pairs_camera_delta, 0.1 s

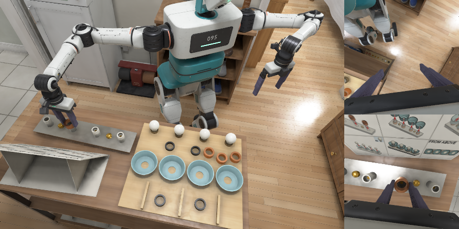R -480 39 1020, -3 60 80, -98 -19 10, 48. L 473 -127 1087, -3 61 79, 93 -28 25, 128. Base. Camera 935, 3 -61 -79

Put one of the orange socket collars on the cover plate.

R: position x=+0 y=+3 z=+4 grip=-10 | base forward=+0 left=+0 turn_left=+0.0
